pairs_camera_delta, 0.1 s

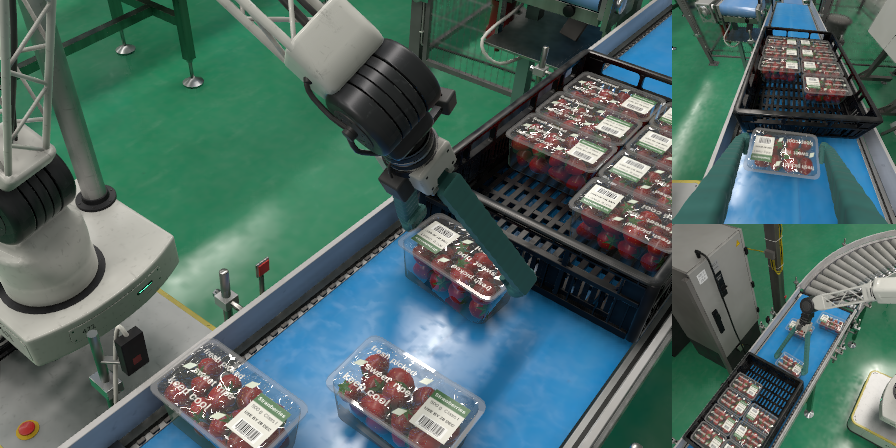R 195 36 1091, 36 41 84, 71 47 -53, 175. Camera 856, -1 -73 -68

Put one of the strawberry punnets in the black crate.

position x=+0 y=-4 z=-4 rotation rx=+0.0 ry=+0.1 rz=+0.0 grip=-8
